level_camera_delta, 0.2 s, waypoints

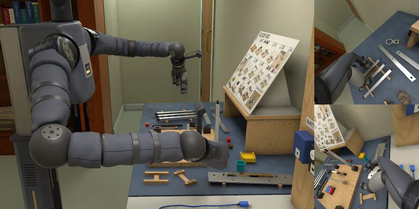R 143 419 842, -17 47 87, 97 24 6, 36, tips 15 22 124, 24 72 125, 6 73 125, -10 40 66, -21 39 60. L 122 398 1453, 4 98 -20, -12 -20 -97, 29, tips 15 -25 124, 23 -69 125, 6 -69 125, -10 -40 66, -21 -39 59. Base. Camera 1362, -1 30 95, 100 2 0

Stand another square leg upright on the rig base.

R501500501499501500499t500500500i500499501m500499500r500501499l500500500 L490510510507491510498t500497499i500501500m500502499r500500499l501500500 B500500500
